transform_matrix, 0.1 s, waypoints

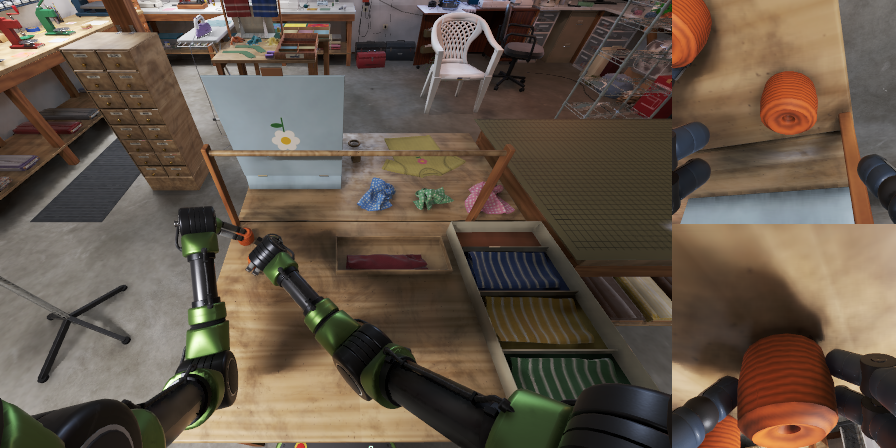R 620 262 30, 18 50 -85, -94 34 0, 46, tips 0 -32 145, 12 31 147, -12 32 146. L 675 349 126, 49 -20 -85, 38 92 0, 84, tips 0 51 146, 12 -50 147, -12 -50 147. Base. Head 0 48. Camera 113 2 781, 67 0 -74, 0 -100 0
right matrix: -0.292 -0.939 0.182 0.620 -0.795 0.344 0.500 0.262 -0.532 0.002 -0.847 0.030; gripper: 0.046; thumb: 0.000 -0.032 0.145; index: 0.012 0.031 0.147; middle: -0.012 0.032 0.146
left matrix: -0.783 0.380 0.493 0.675 0.323 0.925 -0.201 0.349 -0.532 0.002 -0.847 0.126; gripper: 0.084; thumb: 0.000 0.051 0.146; index: 0.012 -0.050 0.147; middle: -0.012 -0.050 0.147
base: 0.000 0.000 0.000
head: -0.001 0.837

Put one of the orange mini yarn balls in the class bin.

right matrix: -0.292 -0.940 0.179 0.617 -0.798 0.342 0.496 0.239 -0.527 0.002 -0.850 0.066; gripper: 0.029; thumb: 0.000 -0.022 0.143; index: 0.012 0.023 0.146; middle: -0.012 0.025 0.145
left matrix: -0.784 0.378 0.492 0.678 0.324 0.926 -0.194 0.348 -0.529 0.007 -0.848 0.119; gripper: 0.085; thumb: 0.000 0.052 0.146; index: 0.012 -0.051 0.147
base: 0.000 0.001 0.000
head: -0.004 0.837
